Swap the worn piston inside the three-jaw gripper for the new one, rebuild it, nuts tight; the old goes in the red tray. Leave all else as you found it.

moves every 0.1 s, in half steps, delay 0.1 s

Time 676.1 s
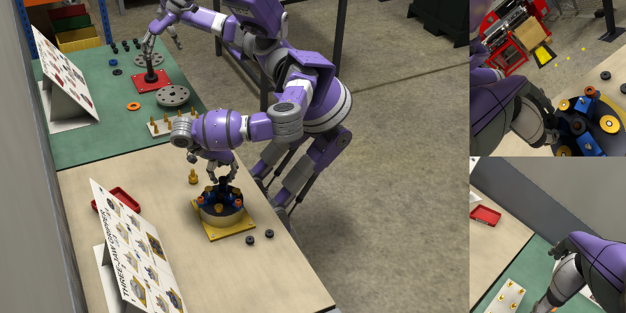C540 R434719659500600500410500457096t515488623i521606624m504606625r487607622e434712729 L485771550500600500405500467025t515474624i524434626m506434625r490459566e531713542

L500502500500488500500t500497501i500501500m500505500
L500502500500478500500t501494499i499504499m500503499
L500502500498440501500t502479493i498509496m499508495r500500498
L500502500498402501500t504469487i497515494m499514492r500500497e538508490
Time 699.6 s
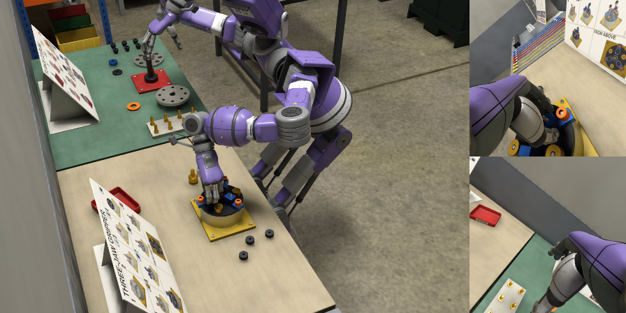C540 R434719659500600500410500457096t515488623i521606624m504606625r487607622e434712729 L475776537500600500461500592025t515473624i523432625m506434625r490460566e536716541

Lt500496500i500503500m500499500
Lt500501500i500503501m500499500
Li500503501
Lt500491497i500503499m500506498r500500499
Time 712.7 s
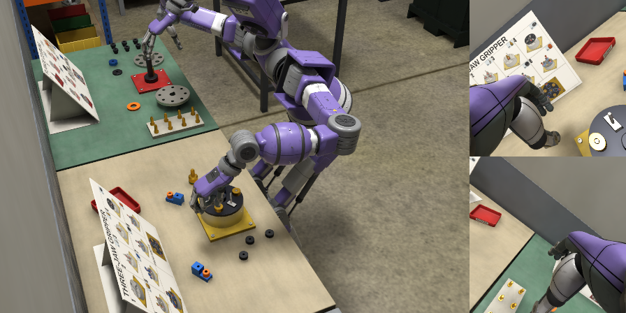C540 R434719659500600500410500457096t515488623i521606624m504606625r487607622e434712729 L477764517500600499596501529036t515479624i524428626m506428626r490460566e571724542

L533506629503548500500
L532508625504546499500
L525524603503536498500e525514513
L518542578503526498500e517516509
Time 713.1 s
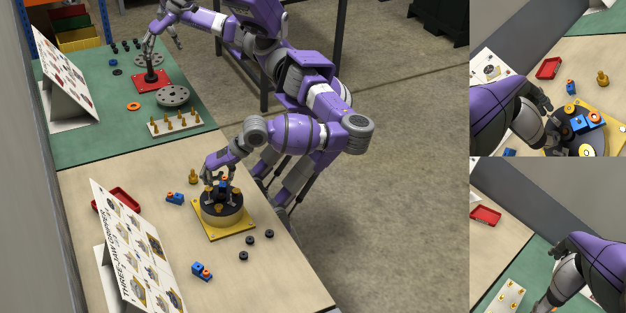C540 R434719659500600500410500457096t515488623i521606624m504606625r487607622e434712729 L484765543499600499600501496036t515479624i524428626m506428626r490460566e581727546

Re502496506 L508546542
L502538516503504500500
L501534502
L502528499
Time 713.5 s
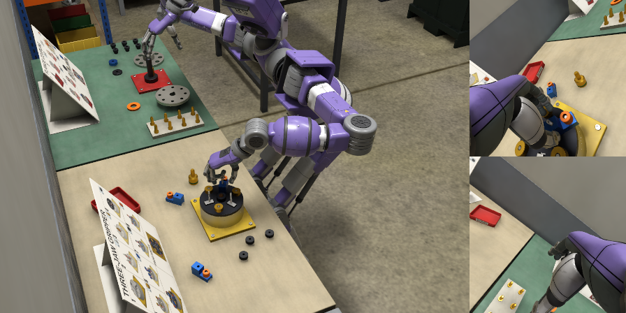C540 R434719659500600500410500457096t515488623i521606624m504606625r487607622e434711729 L486773551500600500599500488036t515479624i524428626m506428626r490460566e583728547

L500514500500500500500e500508503
L500504500
L500500500
hold
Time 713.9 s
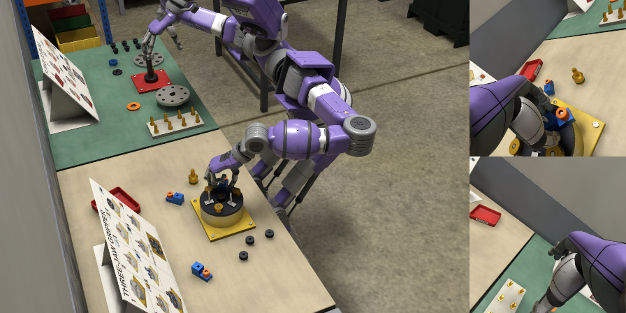C540 R434719659500600500410500457096t515488623i521606624m504606625r487607622e434712729 L486776551500600500599500488036t515479624i524428626m506428626r490460566e583730547

Lt500497500i500503500m500504500
Lt500495500i500506500m500506500
L497502500m500506500
Lt500496500i500506500m500506500
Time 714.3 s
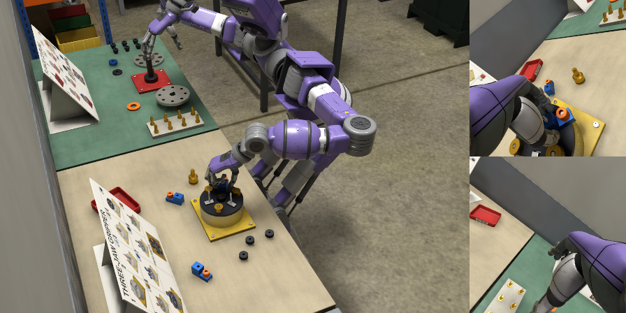C540 R434719659500600500410500457096t515488623i521606624m504606625r487607622e434712729 L486776551500600500599500488028t515475624i524432626m506432626r490460566e583730547

Lt500496500i500506500m500506500
Lt500496500i500506500m500506500
Lt500496500m500501499
Lt500491497i499504498m500505497r500500499
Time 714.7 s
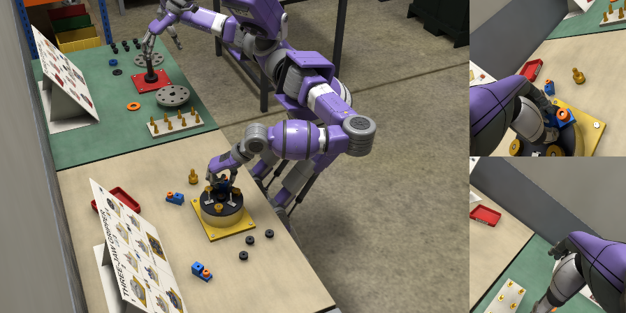C540 R434719659500600500410500457096t515488623i521606624m504606625r487607622e434712729 L485776550500600500599500488021t515473625i524437626m506437626r490460566e583729547

L500500500t501482494i499509496m499509495r500500497
Lt502475490i498513495m499513494
Lr500500497
L500496500t503476492r500500497
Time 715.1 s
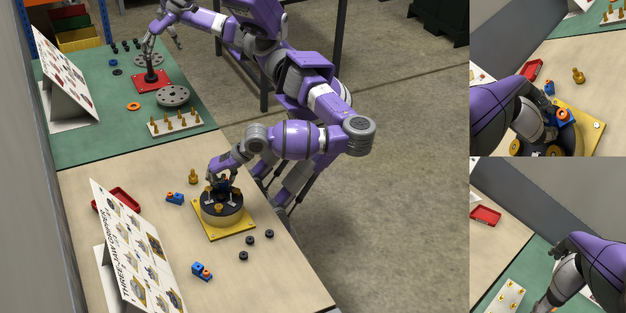C540 R434719659500600500410500457096t515488623i521606624m504606625r487607622e434712729 L485776550500600500599500488018t515470624i524438625m506438625r490460563e583729547

L500482500
L500466500r500500497
L500458500
L498456501r500499497
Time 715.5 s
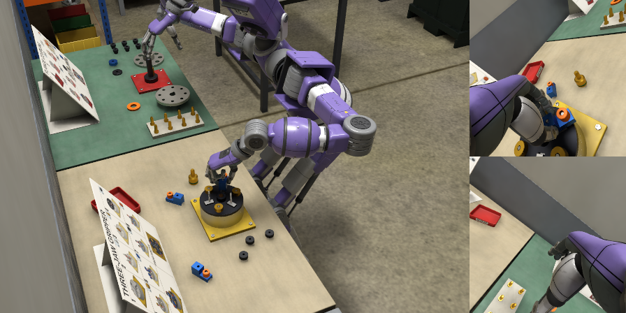C540 R434719659500600500410500457096t515488623i521606624m504606625r487607622e434712729 L485772550500600500599500488018t515470624i524438625m506438625r490460560e583729547

L498454501
L503454495500498500500
L521464466500494500500m500512495r500499498
L541472435500488500500
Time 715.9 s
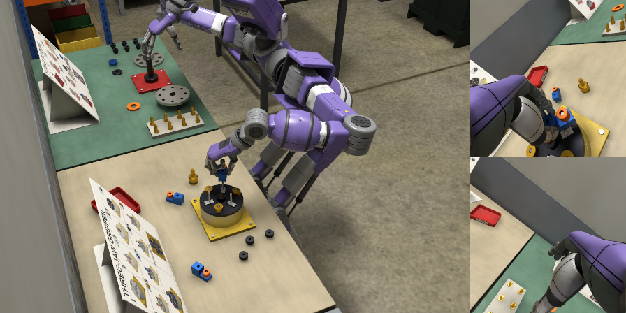C540 R434719659500600500410500457096t515488623i521606624m504606625r487607622e434712729 L486763550500600500599500489018t515470624i524438625m506438625r490459557e582728547

Re499500498 L558484412500482500500e536520520
L568492398500476500500e539524523
L570498394500474500500e532522521
L573502392500472497500e526514517
